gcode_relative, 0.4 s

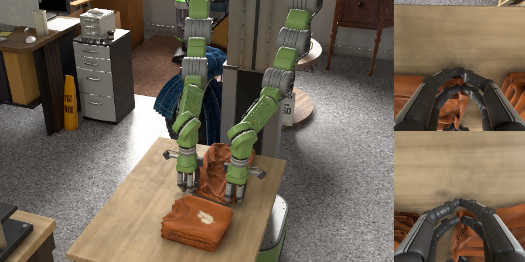R 571 -66 16, 0 3 -100, -100 0 0, 0, tips 19 -5 147, 18 5 147, -18 9 143, -18 -7 143. L 576 103 17, 0 -4 -100, 100 0 0, 0, tips 19 3 147, 18 -6 148, -18 -4 146, -18 11 147. Base. Camera 1822 387 1024, -82 -28 -50, -33 94 1

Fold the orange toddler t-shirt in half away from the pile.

T1 G91 G1 X-11.7 Y-1.0 Z30.1 A0.6 B-1.6 C0.0 S0.0
T2 G91 G1 X-15.4 Y0.5 Z29.6 A-0.5 B-1.1 C0.0 S0.0
